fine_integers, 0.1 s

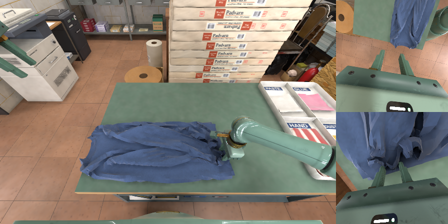R 375 -253 843, 0 5 -100, 100 -1 0, 37. L 466 405 1230, 17 -28 -95, -98 0 -17, 40. Base. Head 0 50. Camera 119 0 1445, 64 0 -77, 0 -100 0
37508,-25279,84310,-22025,-21900,-600,3717,46612,40464,122952,21109,-21677,4893,4000,0,0,0,-9,8730

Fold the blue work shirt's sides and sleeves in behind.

37442,-25362,84157,-22042,-21892,-616,3718,46612,40454,122952,21109,-21677,4892,4000,5,-2,-1,-12,8730
